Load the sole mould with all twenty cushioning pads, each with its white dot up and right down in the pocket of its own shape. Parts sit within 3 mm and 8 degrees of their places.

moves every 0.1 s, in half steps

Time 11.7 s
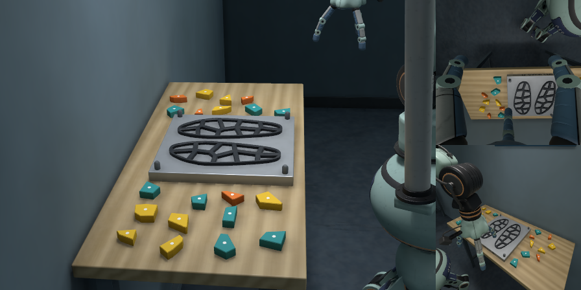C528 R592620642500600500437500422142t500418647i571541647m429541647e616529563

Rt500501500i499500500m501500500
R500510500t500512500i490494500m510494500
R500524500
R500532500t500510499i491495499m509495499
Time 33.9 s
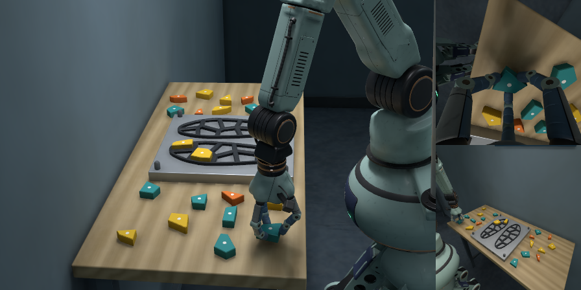C528 R527682506500600500403500522033t500477645i522512645m478513646e559543530

R475452585500488500500i467481478m534481477
R467460608500486500500
R462474620500484500500
R461488624502482499500
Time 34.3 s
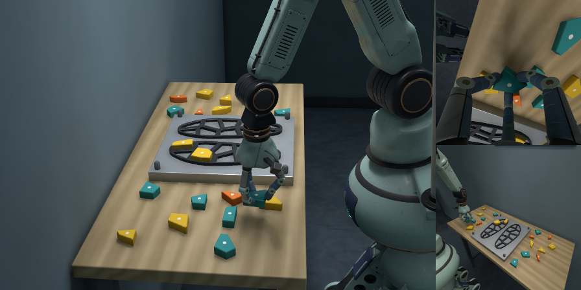C528 R520675529500600499401500511033t500477645i522512645m478513646e564538543

R460496626502482499500
R460500626502482501500
R459500624502482501500t500524487i467483479m533481478
R459500624502482499500
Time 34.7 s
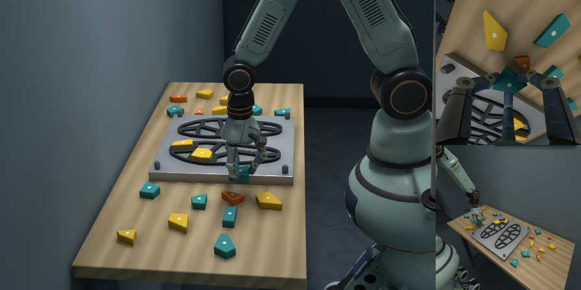C528 R513674553500600498400500500033t500477645i522512645m478513646e562539553

R459502624502484499500
R464504613502486501500
R470504596504486501500
R479504569504490501500t500525487i467482478m534481477
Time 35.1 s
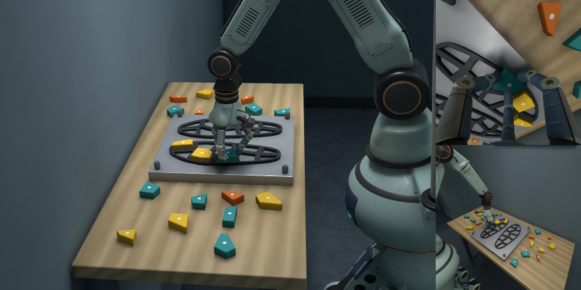C528 R505675579500600499401500487033t500477645i522513645m478513646e557542563

R486506544502494499500
R494504521
hold
R498500501502500501500
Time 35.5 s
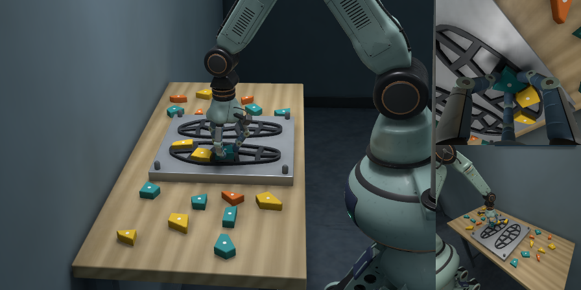C528 R504675583500600499401500486033t500477645i522513645m478513646e555544565

hold
hold
R502506499t500522489i469484481m531483480
R502510499501502502500t500519491i473486485m528485484
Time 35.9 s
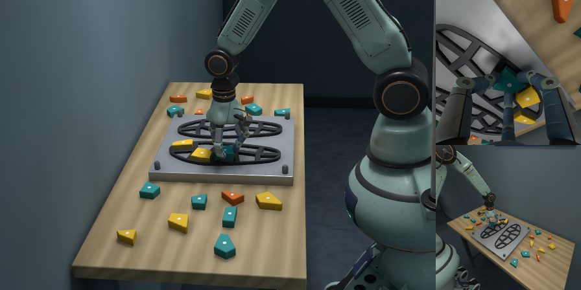C528 R504676583500600500401500486033t500477645i522513645m478513646e555544565

R502510499t500516492i476488487m525487486
R500510500t500512495i482491492m519490491
R500508500t500504499i493497498m507497498
R500506500t500499500i501500500m499500500
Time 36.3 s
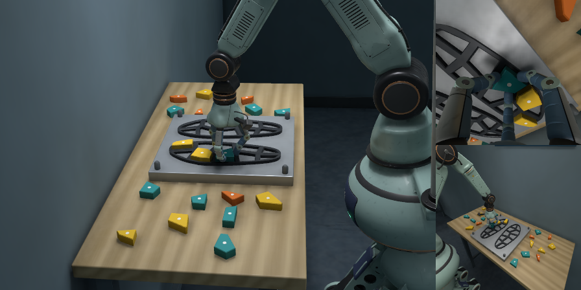C528 R504678583499600500401499486035t500476646i523513646m477513646e554545566

Rt500498500i502501500m498501500
R499502498t500498500i502501500m498501500
hold
hold
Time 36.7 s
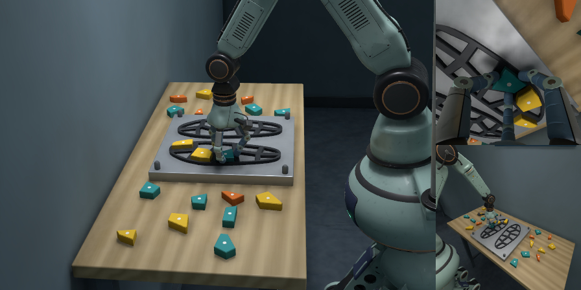C528 R504678583499600500401499486040t500473646i525514646m475515646e553545566

hold
hold
R500490500
R499480498
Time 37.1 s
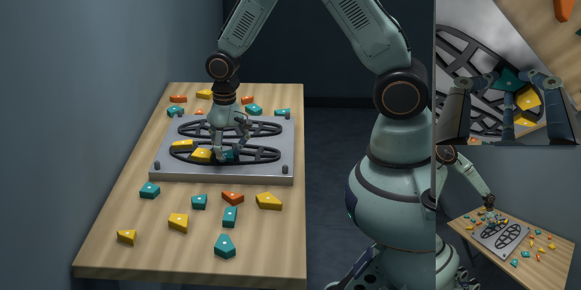C528 R504677583499600500401499486040t500473646i525514646m475515646e554545565

R501476489500508500500t500498500i500501500
R498478473500518500500t500495500i502502500m498501500
R499486448500534500500i503502500
R498496423500548500500m498501500
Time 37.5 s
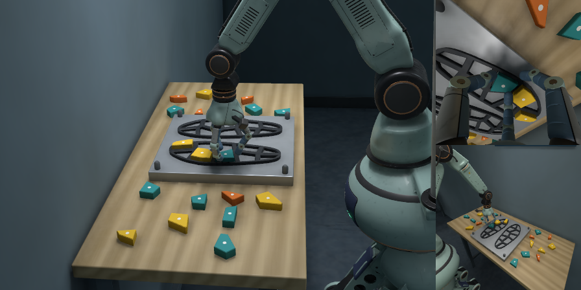C528 R504673575499600501400499505046t500469646i527516646m473515646e557542562

R497500403500562500500t500498500
R497500390499570498500m499501500
R498500386498574499500
R498500386498576501500
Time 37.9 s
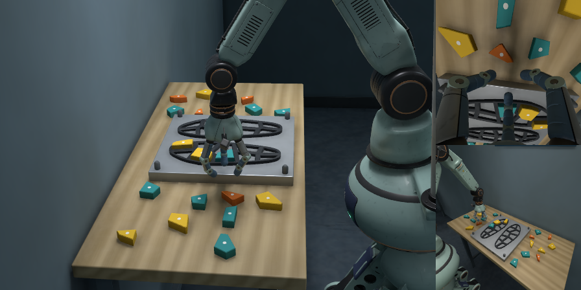C528 R503673551500600501416500554049t500467646i528516646m472516646e557542553

R497500384498576501500
R497500384498576501500
R497500384498574501500
R497502384498574501500
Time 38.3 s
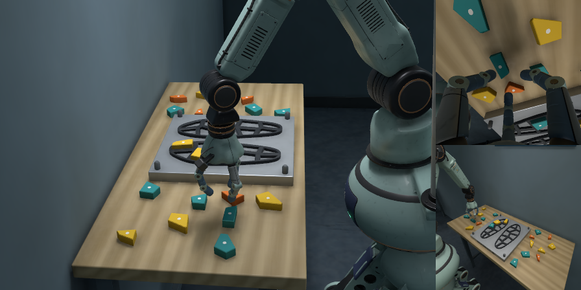C528 R502673526500600501457499590049t500467646i528516646m472516646e556543543

R498508386498574501500
R498514388498574501500
R496524395498568501500
R497534411498558501500
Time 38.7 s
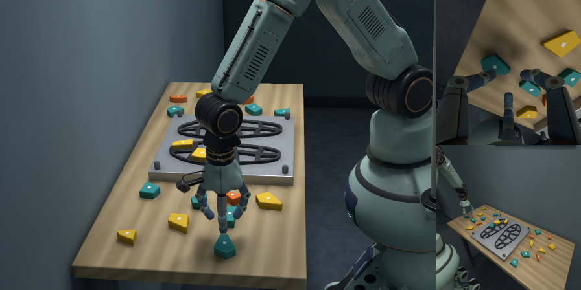C528 R501676505500600501503499600049t500467646i528516646m472516646e552548532

R498534438498542501500
R499524463498526501500
R499512484496512501500
R499504496
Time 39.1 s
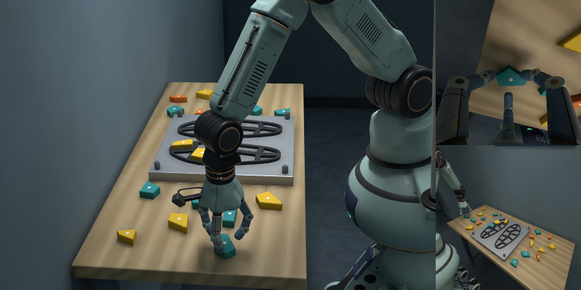C528 R501682496500600500524500597049t500467646i528516646m472516646e548552526

hold
R500500500500500500500
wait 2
R499508502
R499516502502500499500
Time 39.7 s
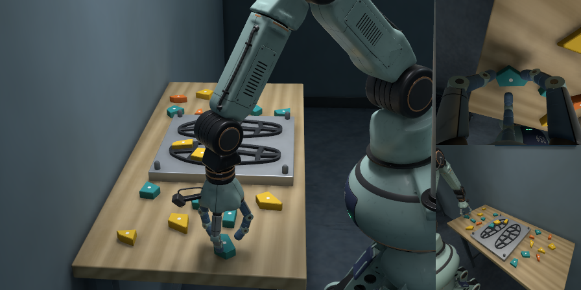C528 R501682496500600499525501597049t500467646i528516646m472516646e548552526

R498518501
R500516500t500504500i496498500m504497500
R500512500
R500506500i496498500m504498500
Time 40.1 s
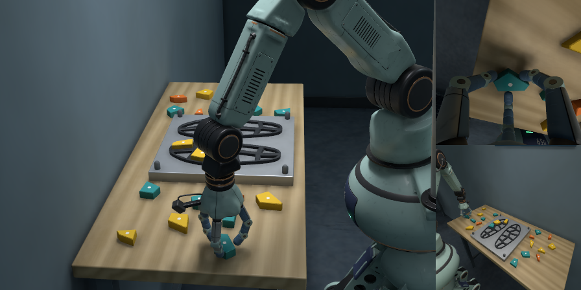C528 R501686496501600500525500597043t500470646i525515646m474515646e546554525

R500502500t500504500i496498500m504498500
Ri497498500
Rt500499500i500499500m501500500
Rt500510496i486492493m515491493
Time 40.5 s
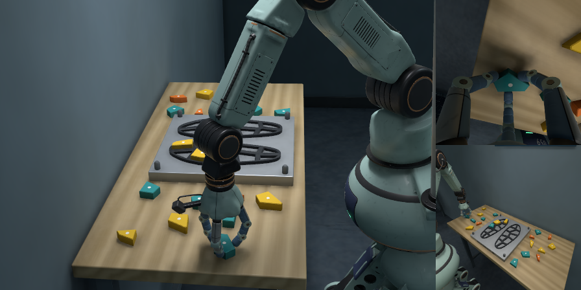C528 R501686496500600500525500597039t500472646i524513647m476514647e546554525

R501498502t500522490i472484483m528484483
R501488504500498500500t500530484i463480474m537479473
R501472510500492500500i465482476
R500456529500480500500t500528485
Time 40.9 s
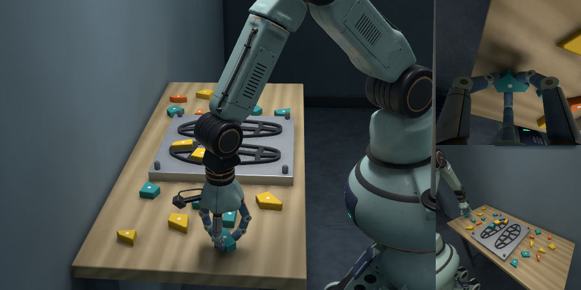C528 R501682498500600500520500598033t500475645i521511645m478513646e548553526

R499446554500464500500i466483477
R500448585500444500500t500527486
R501458608500430500500
R502476620502422499500
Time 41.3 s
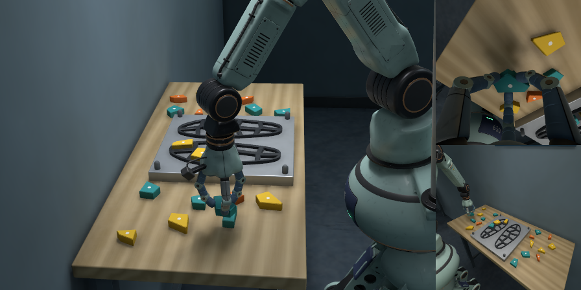C528 R501672517499600500477500597033t500475645i521511645m478513646e555544537

R503490624502418499500
R503498624502416499500
R501500623502418499500
R501502625502418499500
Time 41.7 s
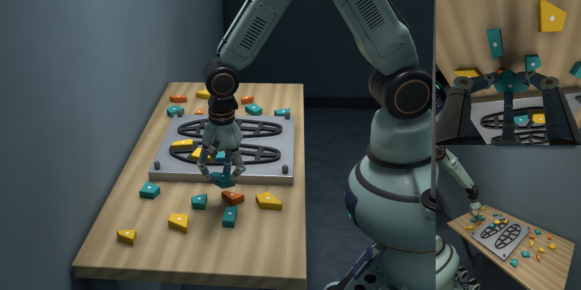C528 R502671541499600500430500571033t500475645i521511645m478513646e558541548

R501502625502416499500
R501500625502416499500i465484477m536478473
R501500623502418501500
R499502625502418501500
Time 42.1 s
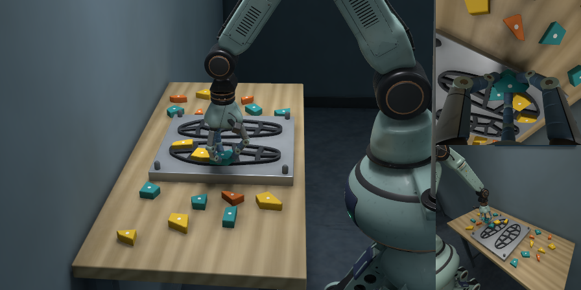C528 R503671571499600499400499509033t500475645i521511645m477513646e558541558

R499502623502418499500
R500500613502426499500
R501502596502436499500
R501510566502454499500
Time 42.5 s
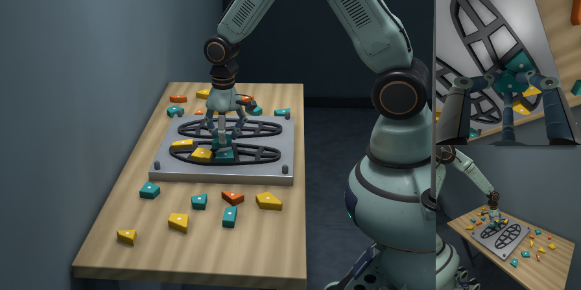C528 R503671592499600499407499463033t500475645i520512645m477513646e557543568

R500518542502472499500
R497520520502488499500
R500516506502496499500
R501510502i465485478
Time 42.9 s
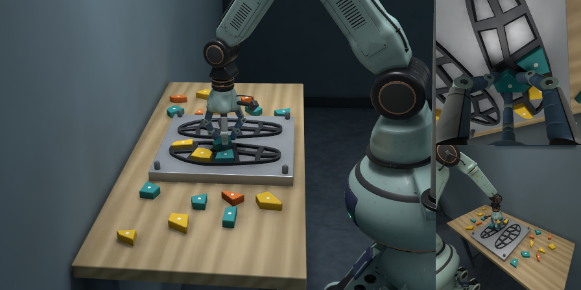C528 R503675597500600499413499451033t500475645i520512645m477513646e554546572

hold
hold
hold
R501502498503500503500t500525488i467486480m535480476
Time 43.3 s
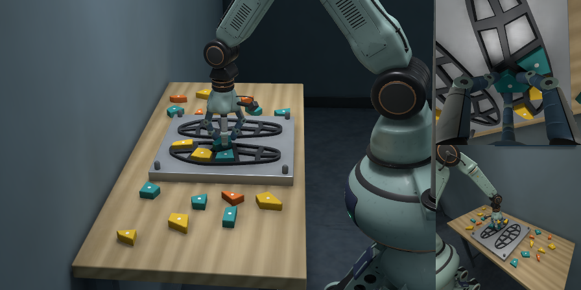C528 R503675598499600500413499451034t500475645i520512645m477513646e554546572

R503504495t500524488i469487481m533481477
R501506498502500501500t500523489i470487482m532481479
R500506500t500517493i477490488m525485486
R500508500t500506498i492496497m509495497
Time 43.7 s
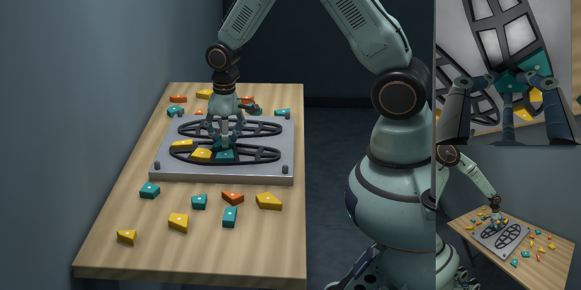C528 R504676597498600502413499451034t500475645i520512645m476513646e554546571

R500506500t500499500i501500500m500501500
R500504500t500497500i503501500m498502500
Ri502501500
hold
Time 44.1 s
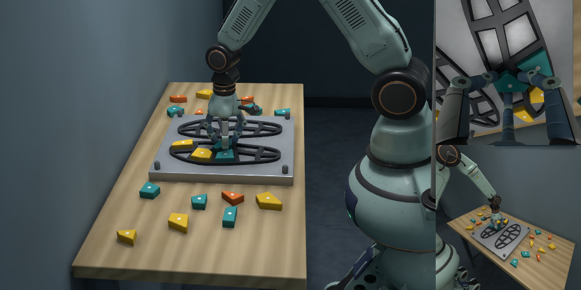C528 R504677597498600502413499451040t500472645i523513645m474515646e554546571

R501500502
Ri503502500m499501500
R500500500t500498501i504502501
Rt500497501m498501500
R500492500m499501500
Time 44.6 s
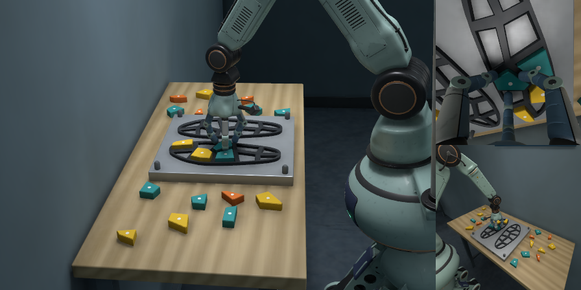C528 R504677597498600502413499451044t500470646i525514646m473515646e554546571

R501482498i503502501
R502480485i503502501
R501484468i501500500
R500492442499502498500t500507498i490494497m510494497
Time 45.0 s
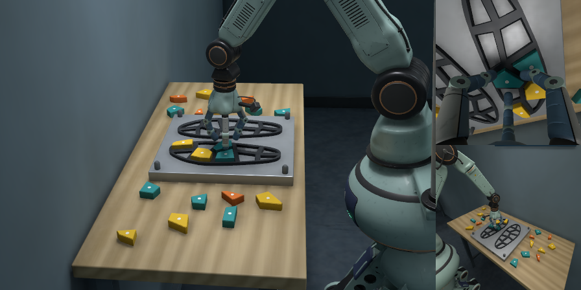C528 R504674594498600502413499451047t500469646i527516647m473516646e556544569

R500496416499506498500t500502500i498498500m502499500
R502500393498506501500t500511497i486492495m514492495
R504500380498506501500t500498501i501501501m499501501
R505500374498506499500i504503502m496502502
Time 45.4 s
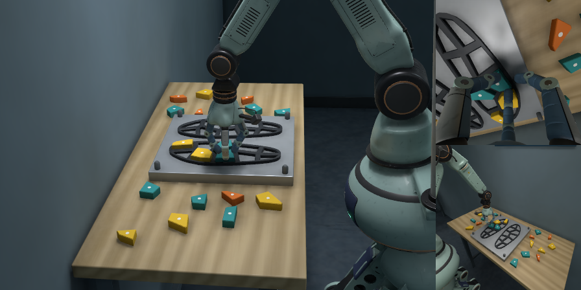C528 R504673572499600502411499455027t500476645i518510644m482510644e558542560

R502500372498506499500
R502500372498506499500i504502501
R502502372498506499500
R503506376498506499500
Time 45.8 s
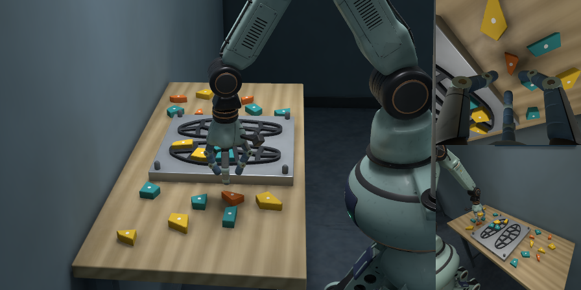C528 R504673545500600501409500459041t500471646i525514647m475514647e557541549

R501514383498506499500
R501526404496506501500
R502534429496504501500
R500532458
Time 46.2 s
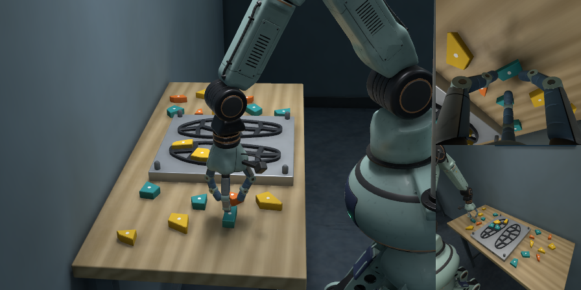C528 R505678524500600501407500463041t500471646i525514647m475514647e553545540

R499526482
R498514494
hold
hold
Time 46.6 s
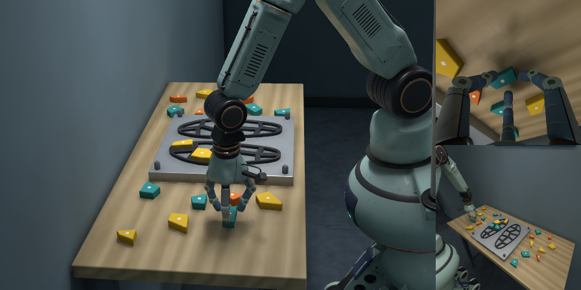C528 R504682521500600500407500463041t500471646i525514647m475514647e551547538

hold
R501508502500502500500
R501514502
R501518502
R500516500t500504501i496497500m505497500
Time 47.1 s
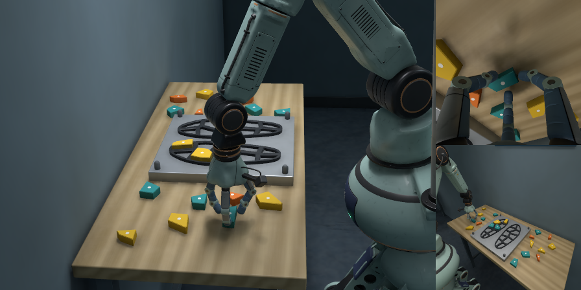C528 R505684522500600500407500463041t500471646i525514647m475514647e549548538

R500512500
Rt500505500i495498500m505497500
R500502500t500506500i495498500m504498500
Rt500509496i489494495m511494495
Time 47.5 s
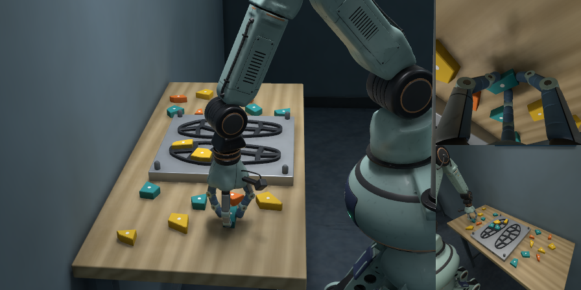C528 R505686522500600500407500463031t500476647i521512647m480512647e548549538

Rt500518491i478487487m523487486
Rt500524487i471483480m530482479
R500498500i474486482
R501486504500498500500t500525486i479489485m527477478
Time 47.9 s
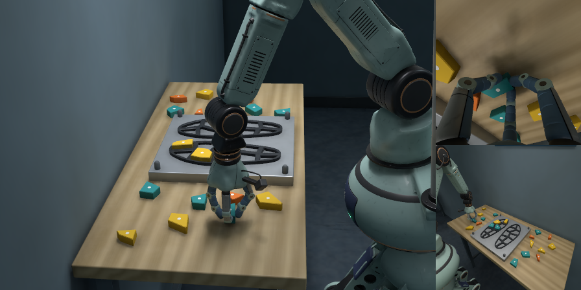C528 R505686522500600500407500463017t500479645i510505641m488514644e548549538

R501474510500494500500i484493490m522475480
R507458531500484500500i484493491m520474481
R512446555500472500500m519472481
R518446584499456498500
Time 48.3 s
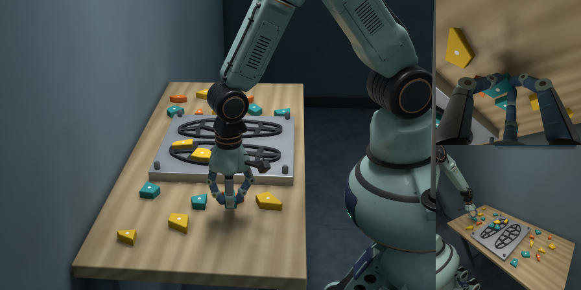C528 R506677528499600500412499452017t500479645i510504641m489514644e555543543

R525458605501442498500t500526485i484494491m519471480
R526476617502434499500t500524487i485495492m518471480
R527492621502432499500i487496493m517471481
R528500623502432499500t500523487i488497494m517471481
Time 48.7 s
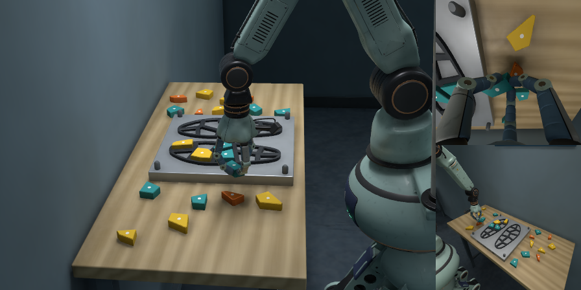C528 R511671549500600499438499422017t500479645i509505641m488513644e563538553

R528500623502432499500i489497495m516470482
R528500625502432499500t500523488i490498496m516470482
R528502623502432499500
R524510612502438499500t500524487i492499496m517470481
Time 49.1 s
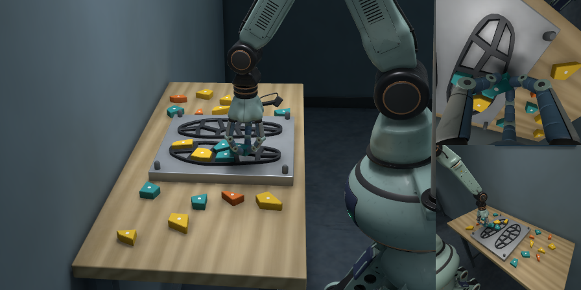C528 R517671576500600499483499401017t500478646i509505642m486512645e566537562

R520516596502448499500t500523488i493499497m516470481
R513520567502464499500t500522488i495500497m516471482
R508518541502476501500i496500498m516472482
R504512520t500520490i499501500m514475486
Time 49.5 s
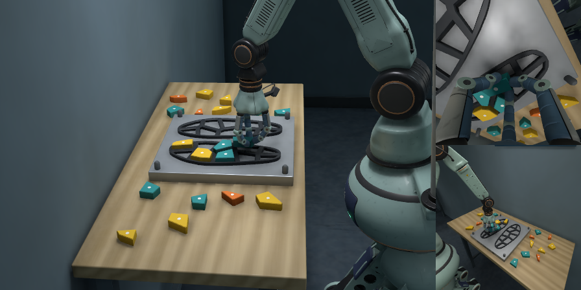C528 R522675594499600499519499402018t500478646i508506642m485511645e564540569

Rt499518492i503502502m511478489
R501500502502500499500t499520490i502502502m513477487
Ri501501501
R500500500t500514494i497497497m508486494
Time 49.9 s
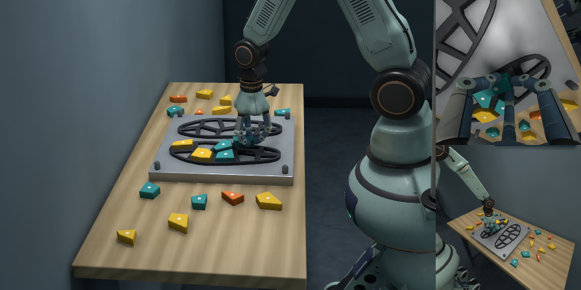C528 R522675595500600500521500402020t500478646i510507644m485511645e564540569

Rt500510496i498498498m504489496
R500490500t500508497i501500499m503490497
R502482499i505502502m503488496
R506482498503500503500t500512495i500499500m506487495
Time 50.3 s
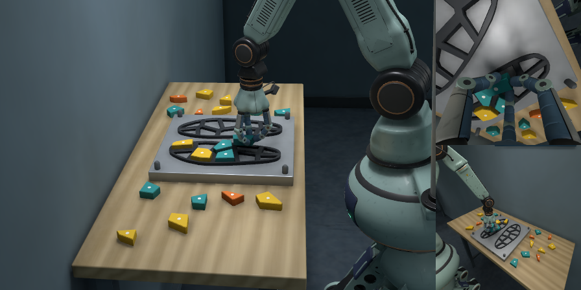C528 R522673595499600500521500402021t500477646i511507642m484512646e565539569

R510488497504498507500t500508497i503501501m503491497
R511504495505498509500
R512518497505498509500
R506524498m505491497
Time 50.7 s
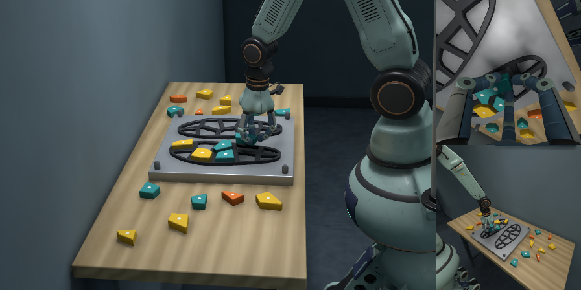C528 R524673594494600504522505402023t500477646i513507643m482512646e568537567

R502522499i499499499m506490496
R500516500t500509496i498499499
R500510500t500507497m505493497
R500508500t500502499i500500501m502497499
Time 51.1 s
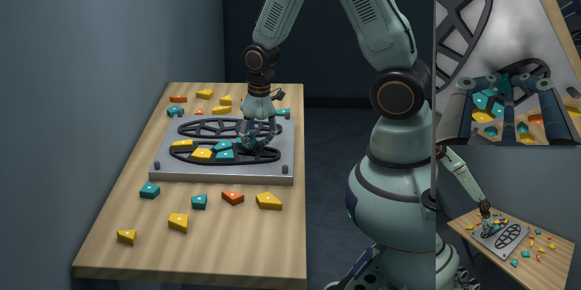C528 R524677594493600504522505403022t500478646i512507643m482512646e565539569

R496506501499500498500t500499500i502501501m499500500
R494502502t500497500i504503501m497501500
R494502502499500498500i504502500m497501500
hold
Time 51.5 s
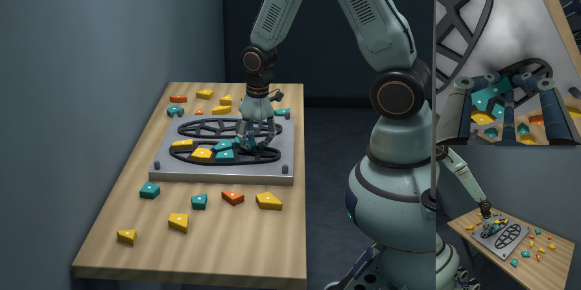C528 R523678595494600504522505403028t500475646i515509644m480513646e564540569

Ri503502500m498501500
Ri505503502m498500500
Rt500499501i505503503
Rt500497501i506503503m497500501
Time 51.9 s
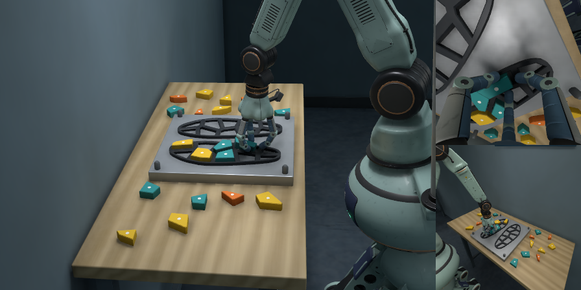C528 R523678595494600503522505403033t500474646i519511644m478514646e564540569

Ri505503501
hold
Ri502501500
hold
hold
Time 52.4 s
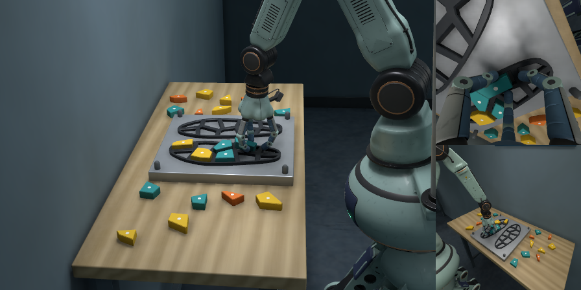C528 R523678595494600503522505403040t500471647i525514646m476514647e564540569

hold
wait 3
R500490500
R500480500
R500470500
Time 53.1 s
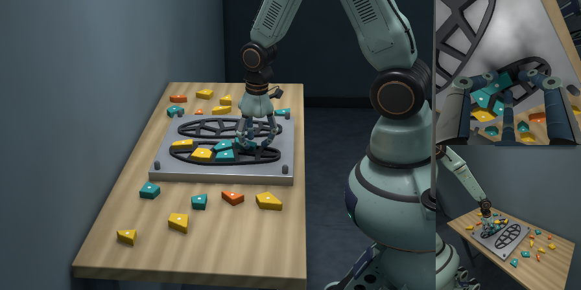C528 R523676595494600504522505403040t500471647i525514646m476514647e565539568

R500466500
R500468500
R500476500
R500486500
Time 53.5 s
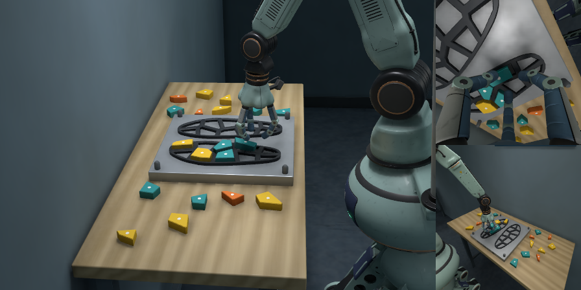C528 R523669595494600503522505403040t500471647i525514646m476514647e571536566

hold
hold
hold
R489500505501498502500
R474498510499496504500
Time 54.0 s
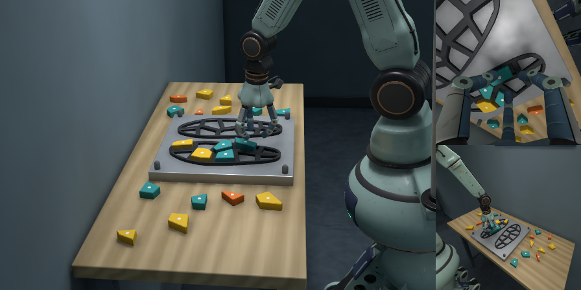C528 R523669595494600504522505403040t500471647i525514646m476514647e571536566

R449498519500492508500
R430500525501486512500t500495500i505503500m495503500
R421500528502484514500t500494500m494503500
R423500529502486514500
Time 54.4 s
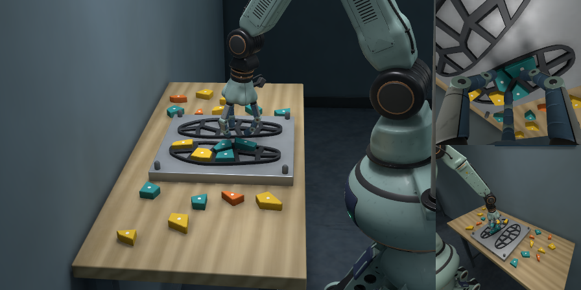C528 R509668600486599503530507405048t500468647i528516646m473516647e565539569

R442500523501490510500
R464500513500494508500
R483500505
R494500502501498502500
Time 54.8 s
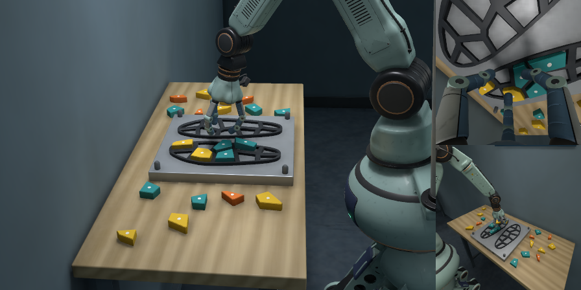C528 R500668604481598503535510407052t500466647i529517646m470517647e561542571

hold
hold
R502510499
R502520499
